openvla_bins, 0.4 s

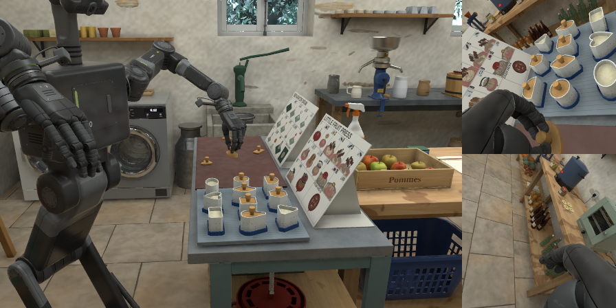R -280 13 668, 0 95 31, 89 14 -43, 96, tips 15 -12 123, 21 106 124, 4 106 125, -13 107 122, -28 104 102. L 3 -25 1462, 1 96 30, -61 -23 76, 10, tips 15 -35 124, 23 -61 125, 6 -59 125, -10 -43 56, -22 -42 51. Base. Camera 587, 0 -95 -32

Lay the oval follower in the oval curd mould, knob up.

128 128 128 128 128 128 255 128 128 128 128 128 128 128 128 128 128 128 128 128 128 128 98 151 62 127 168 141 0 128 128 128 128 128 128 128 128 128 128 128 128 128 128 128 128 128 128
